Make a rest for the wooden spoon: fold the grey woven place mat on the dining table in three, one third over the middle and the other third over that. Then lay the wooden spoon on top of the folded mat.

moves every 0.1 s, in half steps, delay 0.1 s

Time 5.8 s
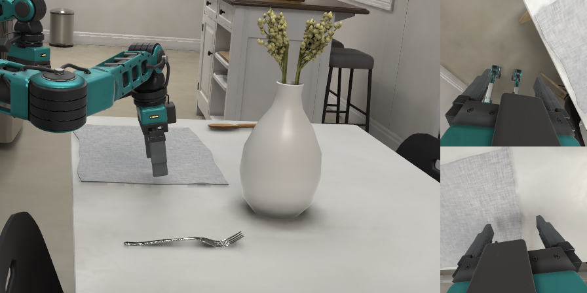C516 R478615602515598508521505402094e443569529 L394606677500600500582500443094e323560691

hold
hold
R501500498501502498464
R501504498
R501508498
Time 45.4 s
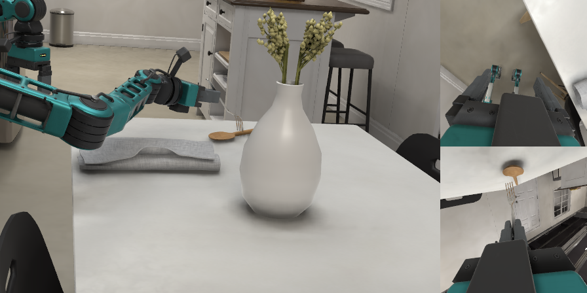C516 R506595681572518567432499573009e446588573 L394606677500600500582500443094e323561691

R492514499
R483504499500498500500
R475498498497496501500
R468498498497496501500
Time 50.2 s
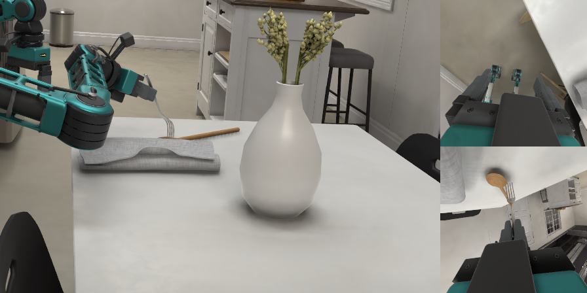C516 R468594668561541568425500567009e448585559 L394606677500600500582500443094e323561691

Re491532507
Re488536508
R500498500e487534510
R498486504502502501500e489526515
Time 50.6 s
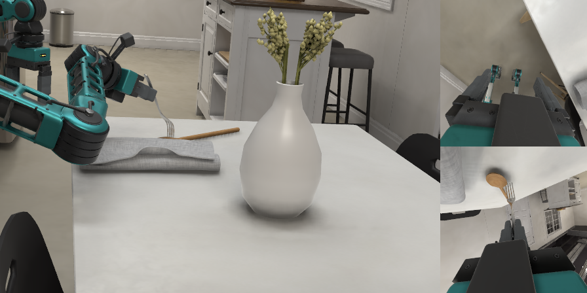C516 R468594668561541568425500567009e446591560 L394606677500600500582500443094e323561691

R498474506505504504500
R496462500512506512500
R498458490519508517500
R502474475522510520500
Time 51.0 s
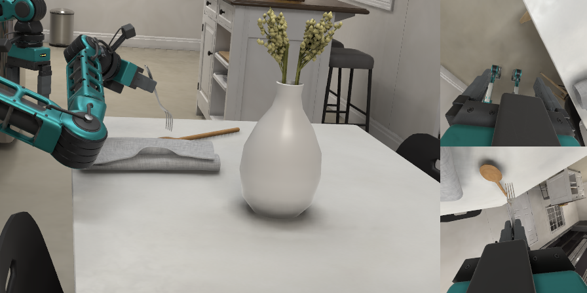C516 R467587668561540569428491569009e445593563 L394606677500600500582500443094e323561691

R506494459523510523500
R508502451525510523500
R507502453525510523500
R506502455524510525500
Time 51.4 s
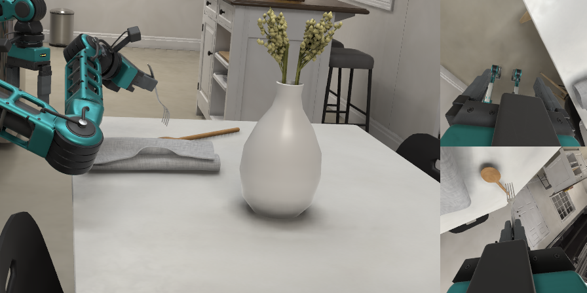C516 R468585659559538571437466570009e445593554 L394606677500600500582500443094e323561691

R509502454525510523500
R509502454525510523500e488492436
R509504454525510523500
R509504454527510524500
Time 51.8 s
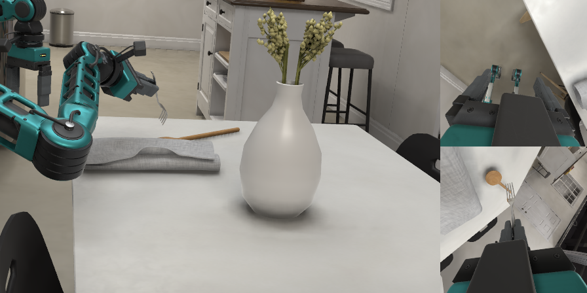C516 R470586649558535574451443566009e442592540 L394606677500600500582500443094e323561691

R509502454527510524500
R509502454524510525500e480472444
R506502455524510525500e472502453
R506504455525510523500e460542461
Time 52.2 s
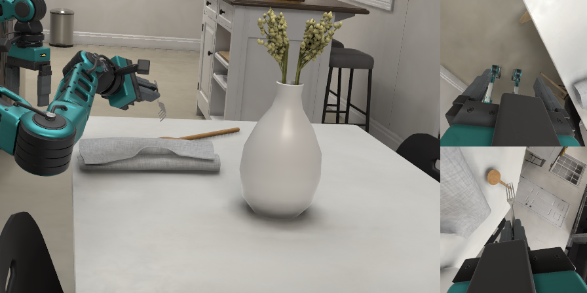C516 R472586639557531576468423555009e439585526 L394606677500600500582500443094e323561691

R508504449525512523500e450564468
R510504446525512523500
R506506444523512523500
R507506442522512525500
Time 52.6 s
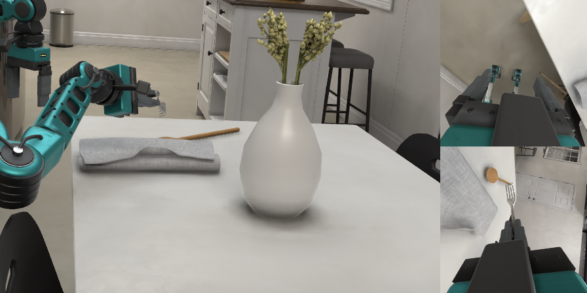C516 R473587628558527577486410541009e428597518 L394606677500600500582500443094e323561691

R506500496500500500500 L504500495
hold
hold
hold
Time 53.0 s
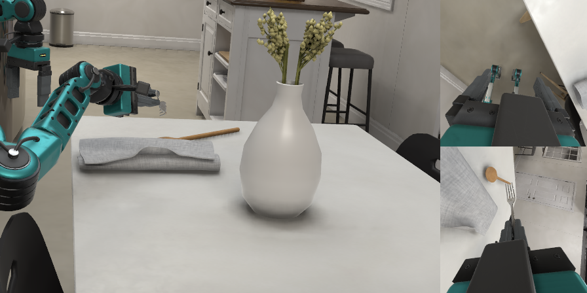C516 R473587628558527577487410541009e427597517 L394606677500600500582500443094e323561691

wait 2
R500500500
R498498504
R499496508e509488504
R496494514502498501500e514480504
R490490518503498503500e517478505
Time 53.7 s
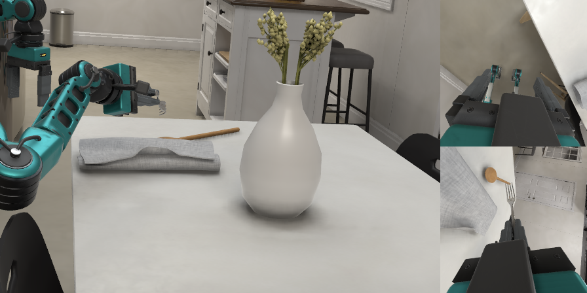C516 R473586628558527577487410541009e428596518 L395606677500600500582500443094e323560691

R490490519502498505500e520474509
R489488521502496505500e520468509
R488486523503496503500e522462509
R485486524502496505500e524456510
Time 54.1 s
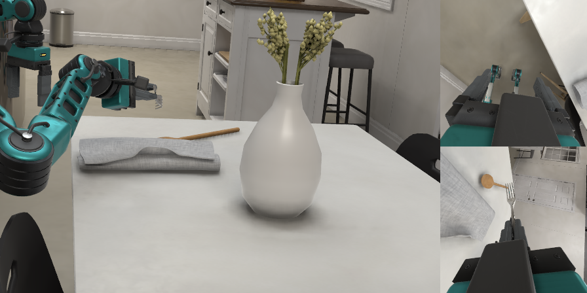C516 R470584633555527579489409539009e432590519 L394606677500600500582500443094e323560691

R484486523502496505500e523450512
R483486525504496506500e522444509
R484486523504496506500e519442510
R486488518502496505500e515444506
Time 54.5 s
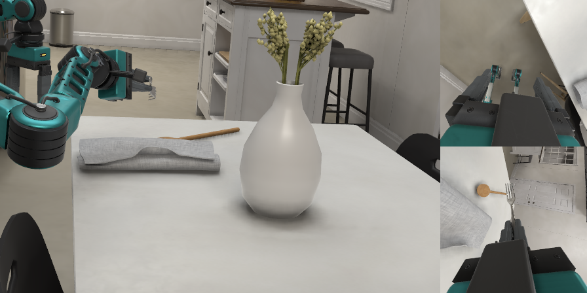C516 R467581638552528581492408537009e437579521 L394606677500600500582500443094e323560691

R490492513502496505500e509454504
R492494510502496505500e505472504
R492496508e504488506
R492496508501498503500e503510508
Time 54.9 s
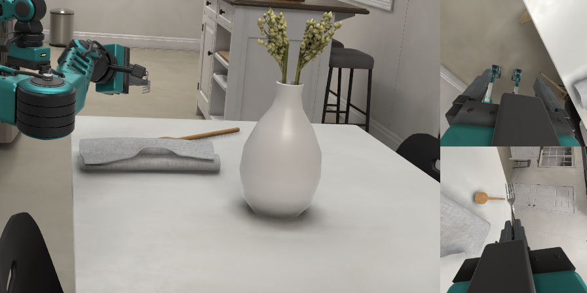C516 R465579641549528582494407535009e440570522 L394606677500600500582500443094e323561691

R492494510503498503500e501552513
R489494511504496506500e500564522
R486490513503494508500e503520512
R484488513504494510500e507470505
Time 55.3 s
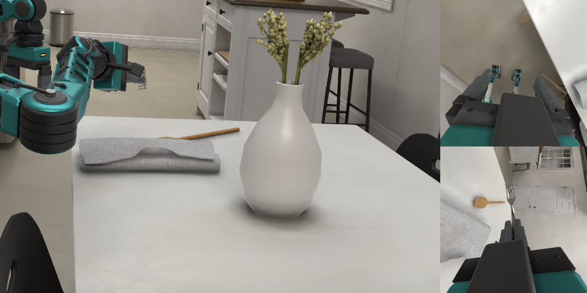C516 R463578643546529584497406534009e440578525 L395606677500600500582500443094e323560691

R480490507506494518500e503452493
R486496498507494520500e496462483
R494500493505496513500e491466479
R501500492503498508500
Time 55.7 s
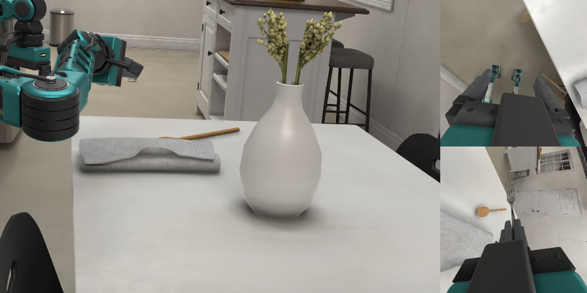C516 R459576645539530587506405530009e440570524 L394606677500600500582500443094e323561691

R500500494502500505500e491412485
R499502491501500507500e486404492
R502504486503498508500e478404495
R507504479502500510500e474418489
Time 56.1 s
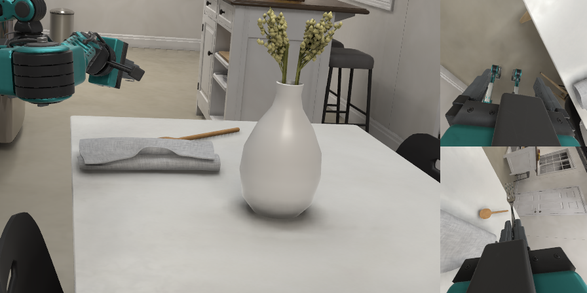C516 R459576643537531588512405528009e438554521 L394606677500600500582500443094e323561691

R510506472503502512500e472438490
R515506465503504512500e469452485
R515510459503506512500e470464483
R519510454503508512500e471476477
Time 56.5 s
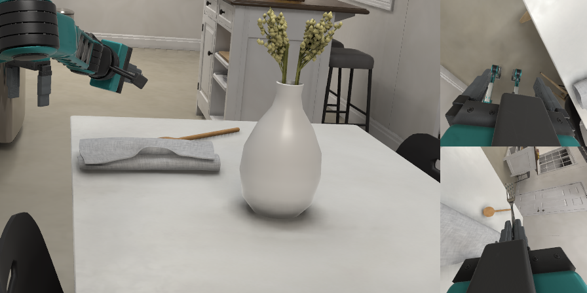C516 R461578637535531588519405526009e432539518 L394606677500600500582500443094e323561691

R521512450505508513500e470486472
R523512447506510511500e469494470
R521512444504512510500e466500466
R520512443504512510500e466504466
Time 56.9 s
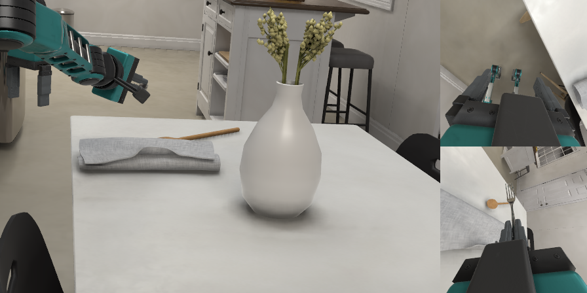C516 R466580626538531587529407521009e425536512 L394606677500600500582500443094e323560691

R520514443504512510500e468506469
R520514443505514509500e468508469
R517514444505514509500e467510471
R514516445503514508500e466510473
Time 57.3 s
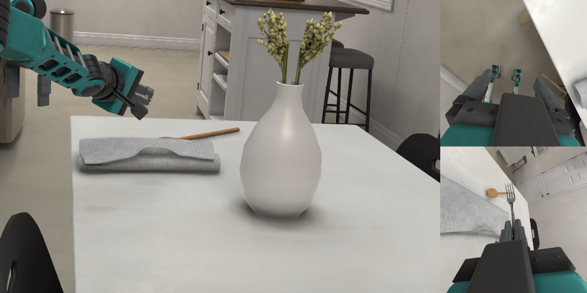C516 R470583613543531584538409514009e418537505 L394606677500600500582500443094e323560691

R512516446503514508500e466512473
R509516447506514507500e466512473
R509516447504514506500e466510477
R506518450504512506500e467510480
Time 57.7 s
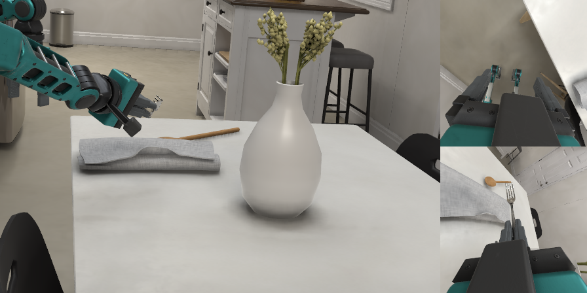C516 R473587599551531580545411506009e408540498 L394606677500600500582500443094e323561691

R504516454504512506500e470510483
R503516458505512504500e472508484
R502516464503512503500e477506488
R501514468503510503500e480506491
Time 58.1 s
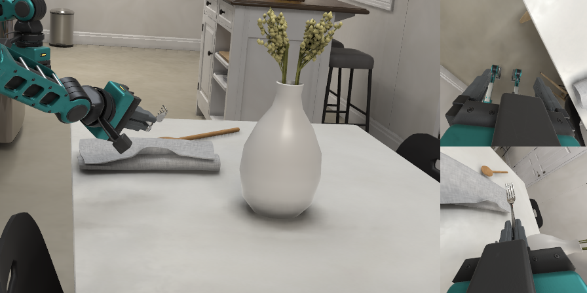C516 R473590590557531576548412500009e403542495 L394606677500600500582500443094e323560691

R500512474503508503500
R500508480501506503500
R499506487
R499504491500502500500
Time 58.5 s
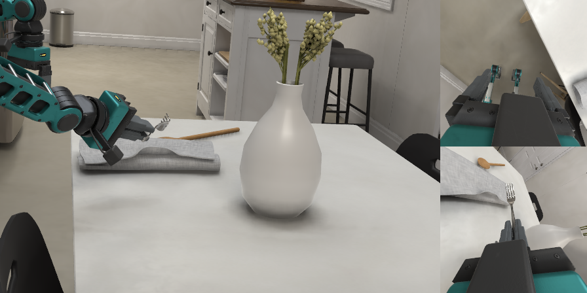C516 R473593585561531573550414495009e399543493 L394606677500600500582500443094e323561691

hold
hold
hold
Re503494503
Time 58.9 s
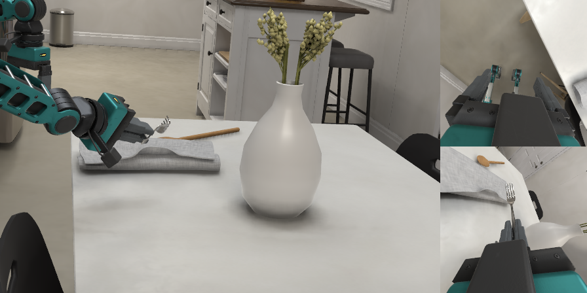C516 R473594583561531572550414495009e398543492 L394606677500600500582500443094e323561691

Re506484507
R500500500e507476509
Re509470515
Re512466518
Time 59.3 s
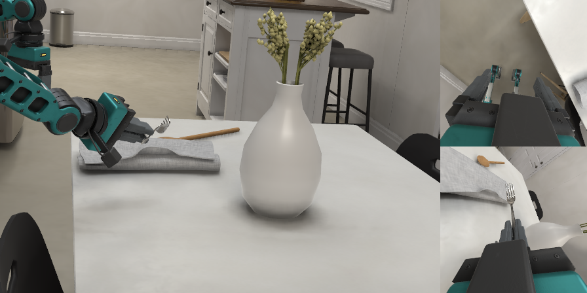C516 R473594583561531573550414495009e399540494 L394606677500600500582500443094e323560691

Re513464521
Re514462523
Re514462528
Re515460530
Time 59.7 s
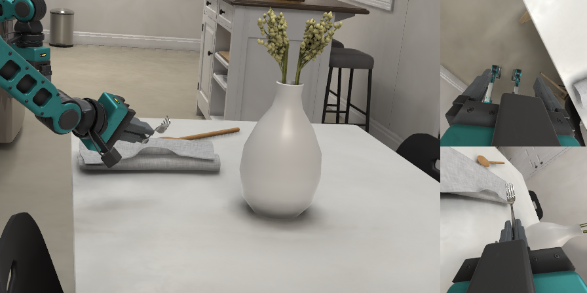C516 R473594583561531573550414495009e402532498 L394606677500600500582500443094e323560691

R499502493504502502500e509470521
R500504480508506508500e496488505
R498508464513510514500
R498512447518516519500e474500489
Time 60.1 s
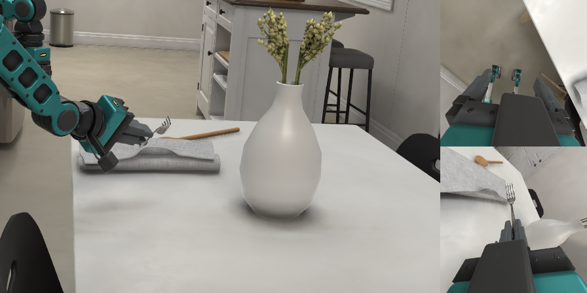C516 R473594580562531572554416489009e404526503 L395606677500600500582500443094e323560691

R498516438519518521500e477490497
R497516436521518522500e479488498
R497516436523518523500
R498516438520520524500
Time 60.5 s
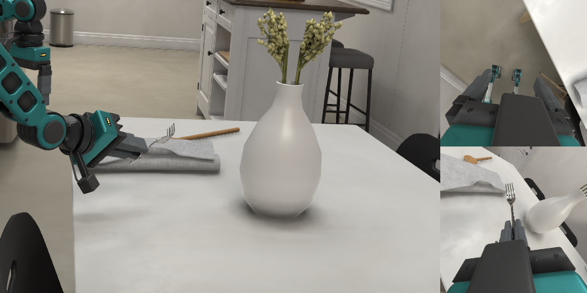C516 R472598567567530568563429469009e398525501 L394606677500600500582500443094e323560691

R501516442519520523500
R504516443519522521500
R509516447520524519500
R511516453518526519500
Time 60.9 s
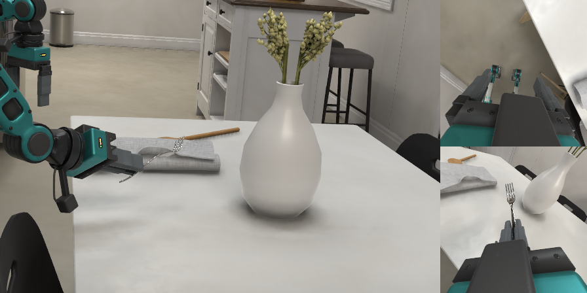C516 R473601554572532562567447449009e395523501 L394606677500600500582500443094e323561691

R512516455517526520500
R514516456516526520500
R515516459515528517500e489510489
R516516463515528517500e488514486
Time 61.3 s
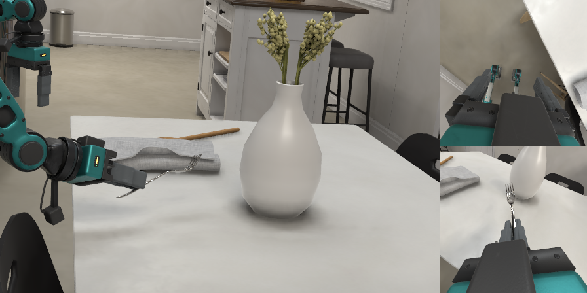C516 R476605544578536551562464430009e395524500 L394606677500600500582500443094e323561691

R517516464515528517500
R519516465514530519500
R520518467512530518500
R520518467513528516500
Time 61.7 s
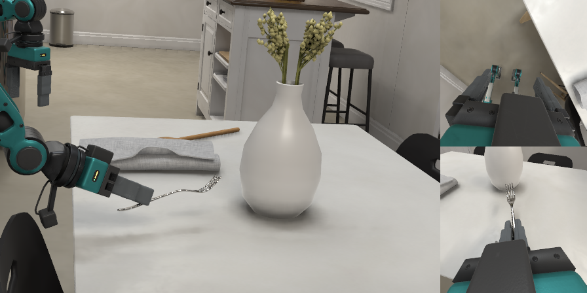C516 R480609536583542537548481414009e394526499 L394606677500600500582500443094e323560691

R518518467513528516500
R518518467513530516500e515500506
R517524470511528515500e513508501
R513534473510524513500e517518496
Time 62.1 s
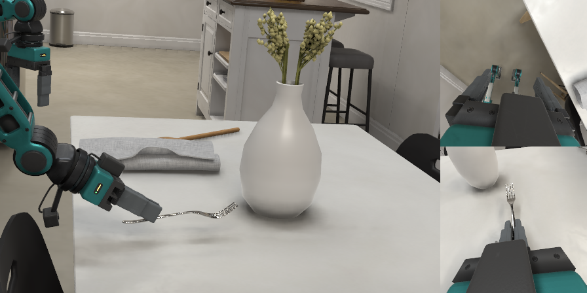C516 R484613529584550522529494404009e397526500 L394606677500600500582500443094e323560691

R510536481507516509500e518522493
R504532491505508504500e513524490
R501520498e507516494
R500508500e502508496
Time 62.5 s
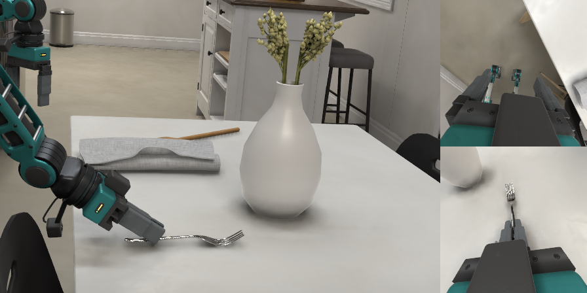C516 R485620525583554517519501402009e401530498 L394606677500600500582500443094e323560691

Re498502499
R499502502499500502500
hold
hold
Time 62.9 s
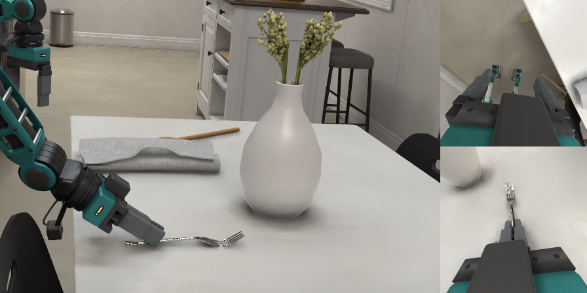C516 R486621525583554516519500402009e401531498 L394606677500600500582500443094e323561691

R500500500500498500520
hold
hold
hold
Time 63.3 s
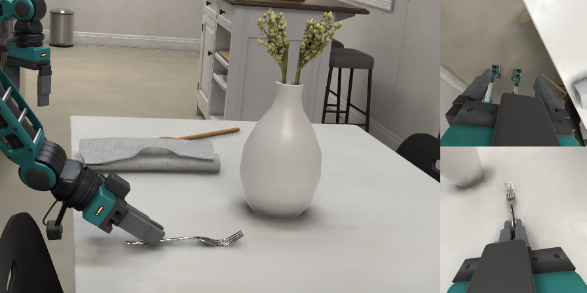C516 R485621526583554517520500402016e401532498 L394606677500600500582500443094e323561691

hold
hold
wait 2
R500488500499502502500
R499474502
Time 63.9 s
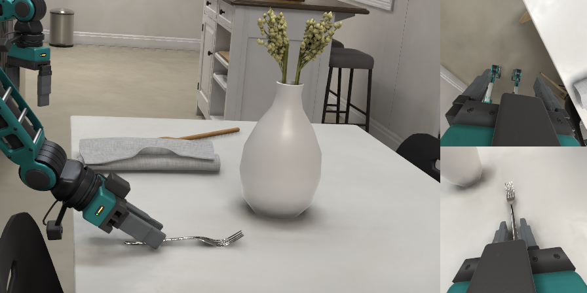C516 R486621526583554517520500402029e401532498 L394606677500600500582500443094e323561691

R497458516498498506500
R494448539498494510504
R490456570498492510500
R489472593496488509507e524454547
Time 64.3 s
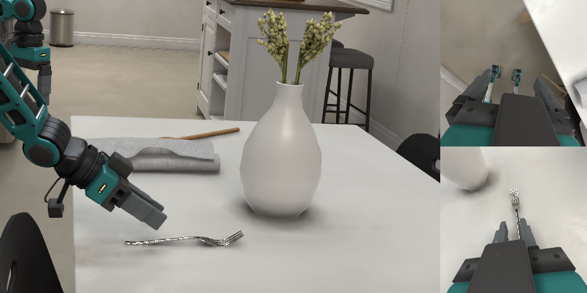C516 R485612530580558517521500402029e399523503 L394606677500600500582500443094e323561691

R490480602495486511500
R488480601495484511500
R487480603496484509500
R487480603498486510505e521466559
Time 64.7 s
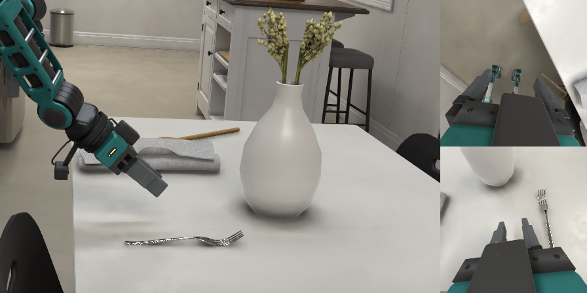C516 R482607551573565522530499405036e405512516 L394606677500600500582500443094e323560691

R486480600498486510500e516470559
R488478601496484509500e515472563
R490480600496486509500e515476563
R493484599496486509504e517486553
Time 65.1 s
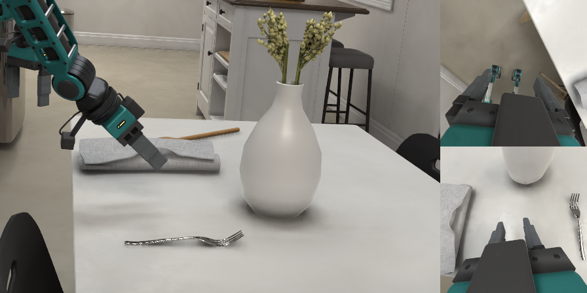C516 R480602574565571528541499409041e410504531 L394606677500600500582500443094e323560691

R497488601496486509500e523496544
R500490598498488510500e527502539
R500494563500492506500e521510511
R498498521e516518478
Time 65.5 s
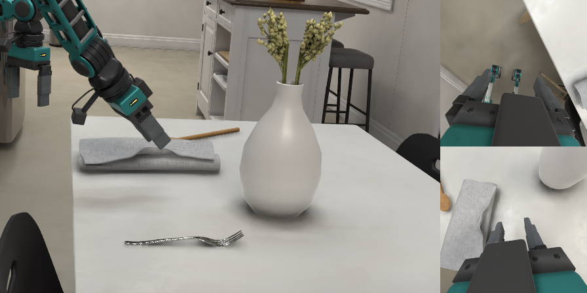C516 R479599596557576531549499413045e415502542 L394606677500600500582500443094e323560691

Re513524458
Re515530454
Re516534452
Re517540451
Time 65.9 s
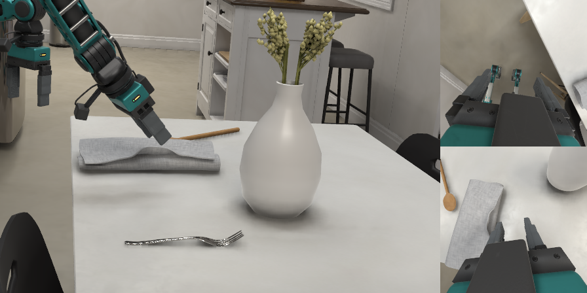C516 R479599598556576532551499414045e418507536 L394606677500600500582500443094e323560691

Re517546451
Re518550453
Re517552455
Re517556459
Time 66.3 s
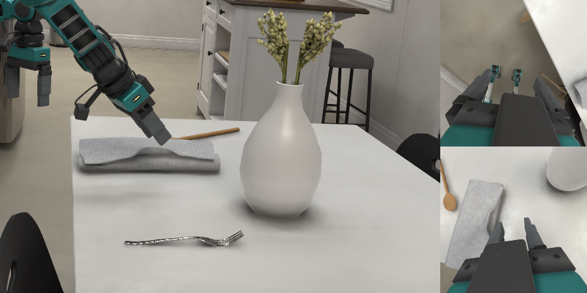C516 R478599598556576532551500414045e421517525 L394606677500600500582500443094e323561691

Re517560464
Re517560466
Re514558471
Re512556477
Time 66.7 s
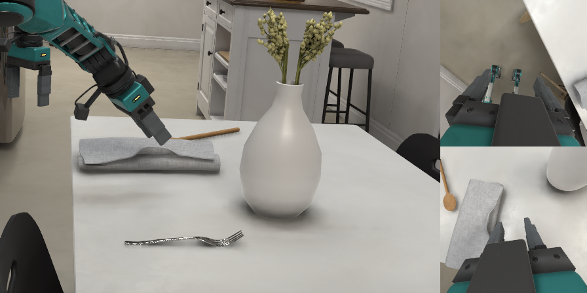C516 R478599598556576532551500414045e425529516 L394606677500600500582500443094e323560691

Re510554481
Re511552485
Re509548489
R501500518499498502500e522552505
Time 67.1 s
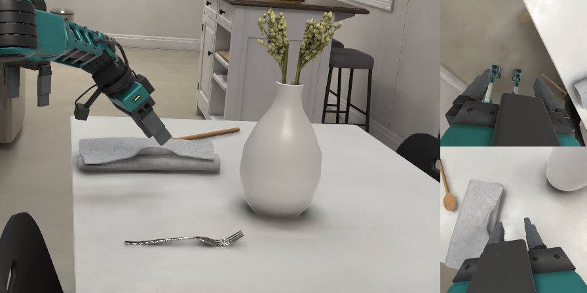C516 R478599598556576533551500414045e427544511 L394606677500600500582500443094e323560691

R506500559497494503500e554580538
R509500591495490507500
R514504601495490507500e573640600
R516506602496490505500e555634621
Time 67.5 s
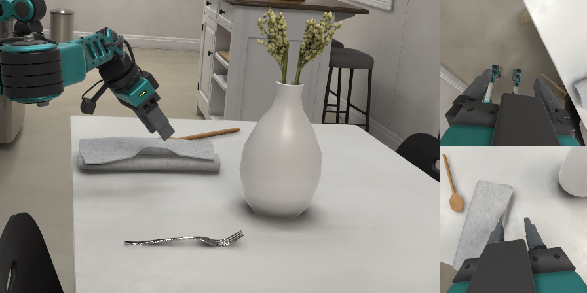C516 R480599610552579533555499416045e438560519 L394606677500600500582500443094e323561691

R516508602496490505500
R516510602495490507500
R517508603496490505500
R517508603496490505500
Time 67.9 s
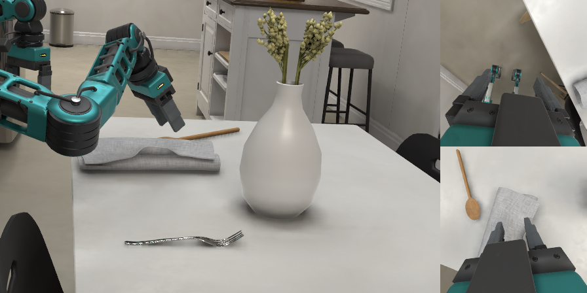C516 R483601632545583534561499421045e447583546 L394606677500600500582500443094e323561691

R518510601496490505500
R518510601497492503500
R518508601497492503500
R519510599498490506500
